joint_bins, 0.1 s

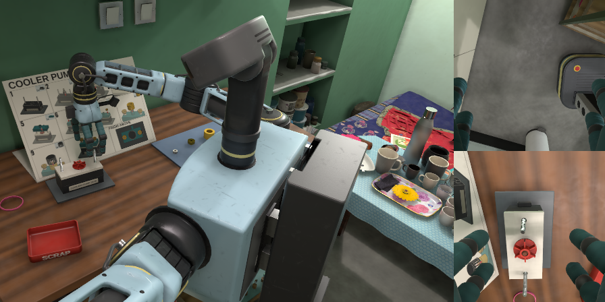R joints 82 31 -70 73 -101 104 68, 564 -182 145, -1 -1 -100, -89 46 1, 74, tips 19 -45 131, 19 45 131, -19 45 131, -19 -45 131. L joints 30 119 -27 112 -64 87 -83, 338 472 221, 0 0 -100, 0 -100 0, 112, tips 19 66 131, 19 -66 131, -19 -66 131, -19 66 131. Torso joints 639. Base. Camera -160 576 811, 32 -78 -55, -89 -44 11

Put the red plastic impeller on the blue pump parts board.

129 121 127 119 127 126 126 172 128 128 128 128 128 128 128 128 128 128 128 128 128 128 128 128 128 128 128 255 128 128 128 128 128 128 128 128 128 128 128 128 128 128 128 128
